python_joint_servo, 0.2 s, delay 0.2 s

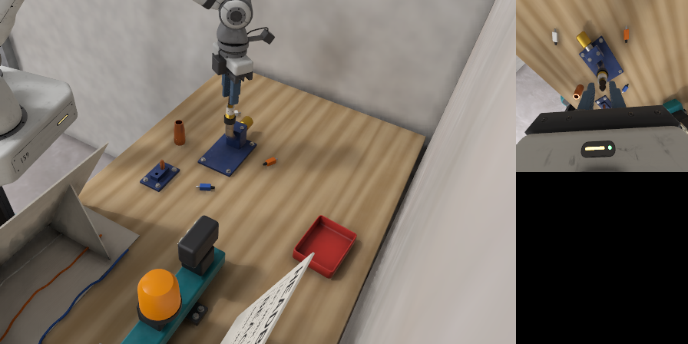R joints -22 32 90 0 58 153, 597 213 194, 0 0 -100, 75 -67 0, 26. Torso joints 498. Base. Camera 873 -671 852, -15 70 -70, 96 28 8
arm.servo_j([-0.378, 0.567, 1.572, 0.000, 1.006, 2.678])
arm.gripper.move(0.026)
torso.move(0.498)
base.move(0.000, 0.000, 0.000)

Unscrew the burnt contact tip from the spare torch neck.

arm.servo_j([-0.378, 0.573, 1.575, 0.000, 0.997, 2.678])
arm.gripper.move(0.001)
